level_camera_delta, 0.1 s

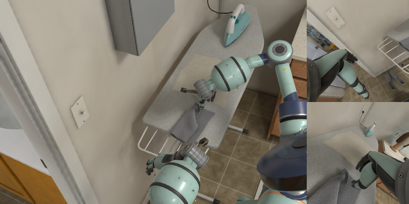R 139 1165 1043, -2 100 0, 39 1 92, 38, tips 15 19 124, 21 73 125, 4 72 125, -13 73 121. L -35 1036 608, 0 100 0, 89 0 -46, 96, tips 15 12 123, 21 -106 124, 4 -106 125, -13 -107 122. Camera 2097, -6 74 67, 100 8 0

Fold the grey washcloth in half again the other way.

R497499495498518501492t500502500i500499500m500499500 L500500500
